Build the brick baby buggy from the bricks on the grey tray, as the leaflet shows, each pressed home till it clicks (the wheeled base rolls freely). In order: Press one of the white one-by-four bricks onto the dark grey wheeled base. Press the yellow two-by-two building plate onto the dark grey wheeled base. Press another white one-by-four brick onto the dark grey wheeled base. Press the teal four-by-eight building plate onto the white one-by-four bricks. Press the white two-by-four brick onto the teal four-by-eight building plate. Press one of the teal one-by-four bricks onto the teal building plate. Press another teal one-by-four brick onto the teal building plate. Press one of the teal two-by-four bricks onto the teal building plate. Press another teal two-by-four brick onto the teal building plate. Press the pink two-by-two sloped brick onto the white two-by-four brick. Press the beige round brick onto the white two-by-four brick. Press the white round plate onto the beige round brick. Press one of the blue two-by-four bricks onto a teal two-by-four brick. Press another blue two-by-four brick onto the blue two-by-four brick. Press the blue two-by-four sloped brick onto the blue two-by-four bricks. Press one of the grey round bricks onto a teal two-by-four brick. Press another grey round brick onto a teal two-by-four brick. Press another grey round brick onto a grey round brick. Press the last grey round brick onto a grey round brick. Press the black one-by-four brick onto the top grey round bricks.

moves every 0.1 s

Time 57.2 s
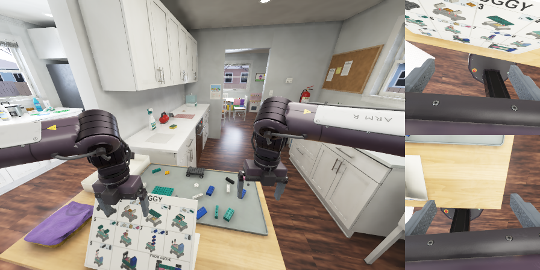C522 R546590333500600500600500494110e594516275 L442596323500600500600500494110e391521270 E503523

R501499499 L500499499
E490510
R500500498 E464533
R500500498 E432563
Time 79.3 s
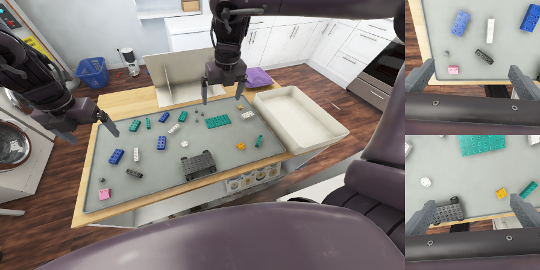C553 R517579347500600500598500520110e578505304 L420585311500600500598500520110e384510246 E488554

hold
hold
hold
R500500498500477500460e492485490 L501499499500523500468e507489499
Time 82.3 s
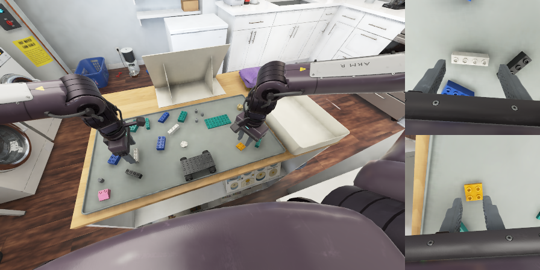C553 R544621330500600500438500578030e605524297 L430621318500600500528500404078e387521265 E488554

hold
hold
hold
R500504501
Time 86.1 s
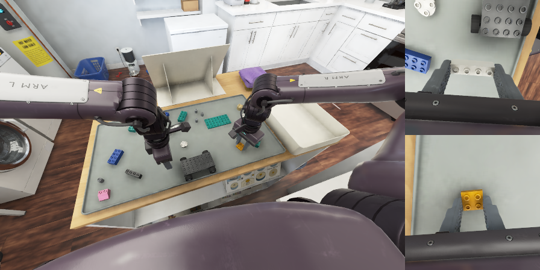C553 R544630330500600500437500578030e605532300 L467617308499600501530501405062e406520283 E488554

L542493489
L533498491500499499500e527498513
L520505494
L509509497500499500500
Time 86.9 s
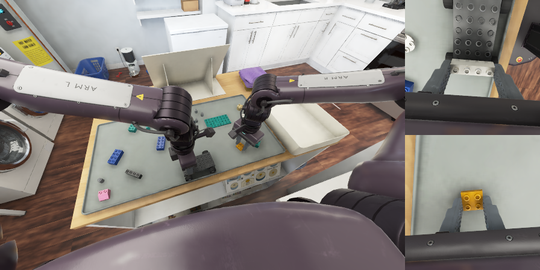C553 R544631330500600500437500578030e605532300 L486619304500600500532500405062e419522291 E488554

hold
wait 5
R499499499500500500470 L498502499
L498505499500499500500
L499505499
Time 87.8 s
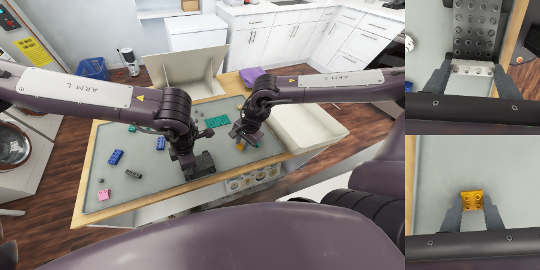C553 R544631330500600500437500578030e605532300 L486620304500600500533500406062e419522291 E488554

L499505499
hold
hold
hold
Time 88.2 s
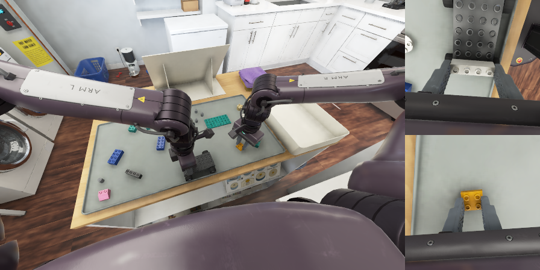C553 R544631330500600500437500578024e605532300 L486621304500600500533500406062e419523291 E488554

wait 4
R499500499
hold
hold
L499499499
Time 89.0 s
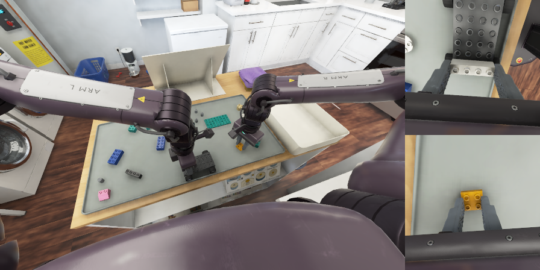C553 R544631330500600500437500578024e605532300 L486621304500600500533500406062e419523291 E488554

L499497499
L500497499
L500499499
L500502499
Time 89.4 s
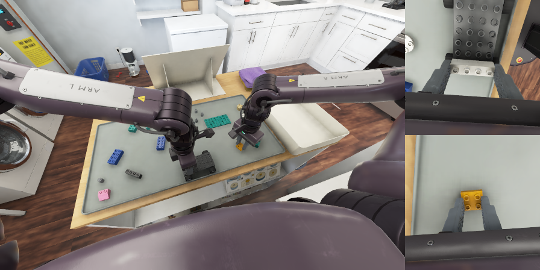C553 R544631330500600500437500578024e605532300 L486621304500600500533500406062e419523291 E488554

L499504499
L499503499
hold
hold
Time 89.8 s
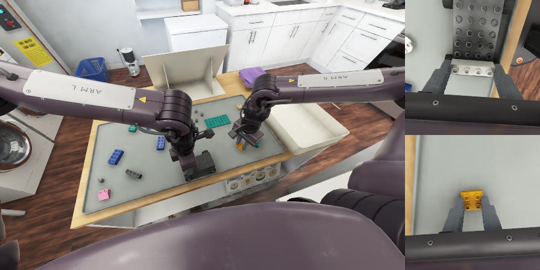C553 R544631331500600500437500578024e605532300 L486621304500600500533500406062e419523292 E488554

L499505499
L499508499
L498509499
L498510498
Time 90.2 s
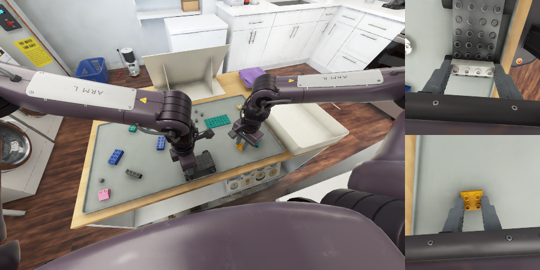C553 R544631331500600500437500578024e604532301 L486622304500600500533500406062e419524292 E488554

hold
hold
L498507498
L498504498
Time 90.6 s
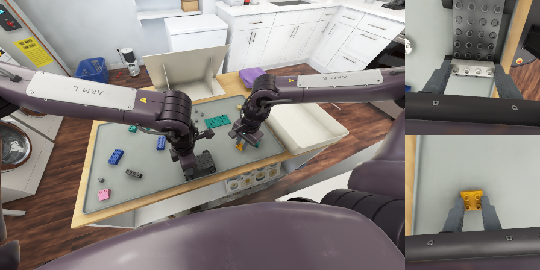C553 R544631331500600500437500578024e604532301 L486622304500600500533500406062e419524292 E488554

hold
L498503498
hold
hold
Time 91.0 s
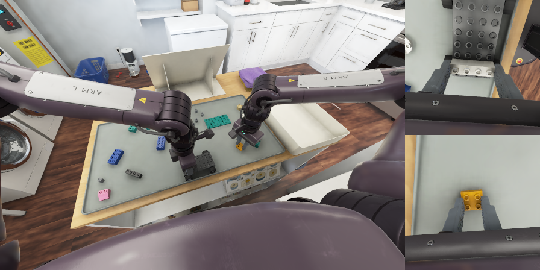C553 R544630330500600500437500578024e605532301 L486622304500600500533500406062e419524292 E488554

hold
L499503498500500500516
hold
hold
hold
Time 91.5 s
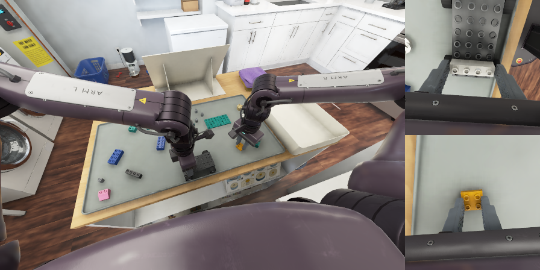C553 R544630330500600500437500578024e605532301 L486623304500600500533500406075e419524292 E488554

hold
L499500499501500500500
L499498499
L499489500
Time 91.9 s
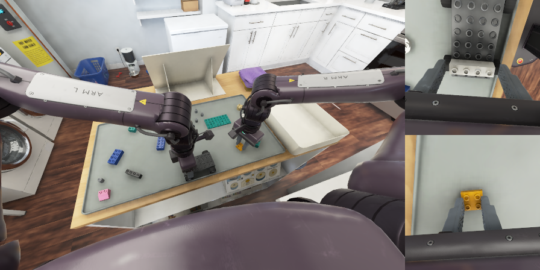C553 R544630330500600500437500578024e605532300 L486622304500600500533500406078e419524292 E488554

R499499499 L499478501500501500500
R494492497 L497470506500507500500e497481490
R488483493 L495468512500514500500
R475480487501503500500 L489477522500517500500
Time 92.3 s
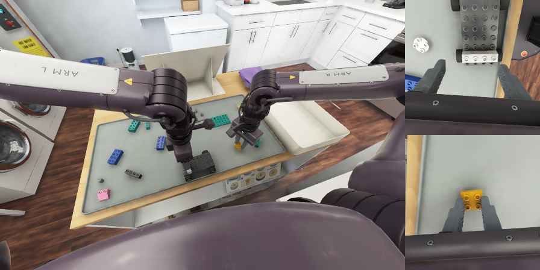C553 R540626329500600500438500578024e604531300 L484610308500600500519500402078e417517288 E488554

R462481482501506500500 L484490533500518500500
R456486479500507500500e470486519 L482501538500518500500
R456489478499507500500 L482508537500518500500
R457490477499507500500 L483511535501518500500
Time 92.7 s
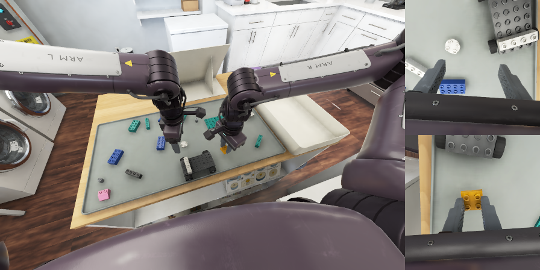C553 R522620320500600500446500584024e592525308 L477611325500600500492500400078e417516287 E488554

R456490477500508501500 L483513535501518500500e509503505
R455490477500508501500 L484513535501518500500
R456490477500508500500e456492513 L485513535501518500500
R462494480500508500500e460493509 L484514536500518500500
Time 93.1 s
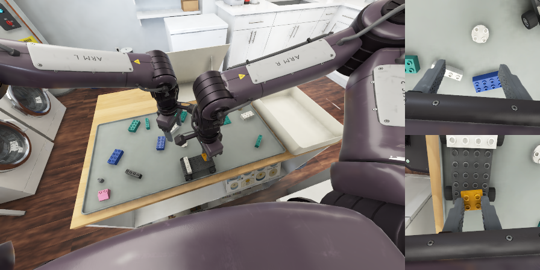C553 R503616310500600501457500590024e574522315 L470617341500600500465500406078e422518290 E488554

R470499484500507500500 L483514537501518500500
R481504489499507501500 L487511531501518500500
R491508494500507501500 L491507522501518500500
R497507497500505501500 L496503512501511500500
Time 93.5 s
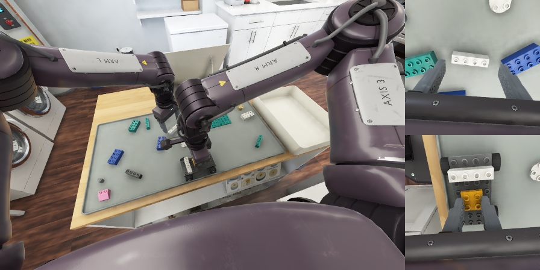C553 R495618306500600500467500594024e564522317 L465621354500600500441500419078e428521293 E488554

R500505498 L499500503501504500500
hold
hold
hold
hold
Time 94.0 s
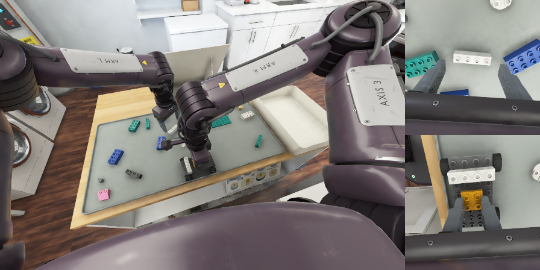C553 R496619307499600500467500594024e564523317 L465621354500600500440501420078e428521293 E488554

hold
hold
L501500498
hold
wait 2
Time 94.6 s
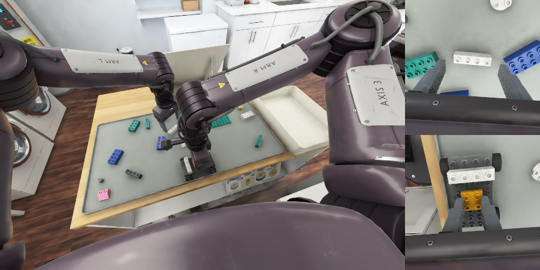C553 R496619307499600500467500594024e564523317 L465622354500600500440501420078e428521293 E488554

R501502500 L500508499
R501503500 L500516499500501501500
R501503500 L500517499
R500503500 L500513500500500500500e500515505
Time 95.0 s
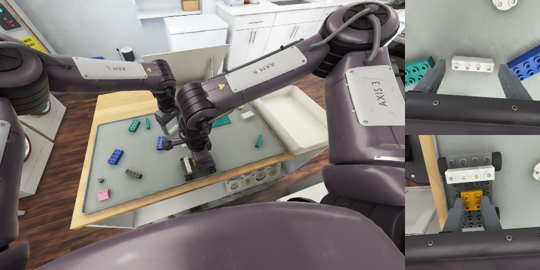C553 R496620307500600500467500595024e564524318 L465628354499600500440500420078e429525294 E488554

R500504499 L500507499e498513504
R500504498
R500503498
hold
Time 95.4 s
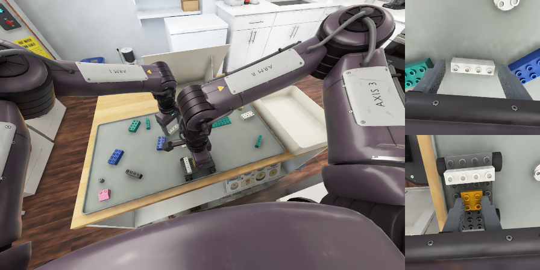C553 R496622307499600500467500595024e564525318 L466629354500600500440500420078e429528295 E488554

R501501499500500499500
hold
hold
hold
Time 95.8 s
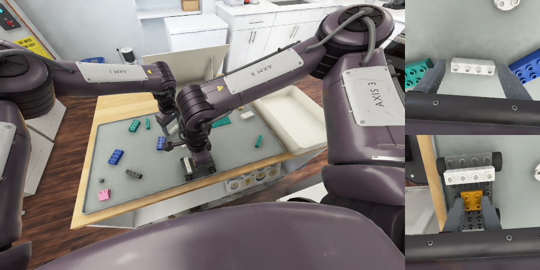C553 R496622307500600500467500595024e563525318 L466629354500600500440500420078e429528295 E488554

hold
L499499499
hold
hold
hold
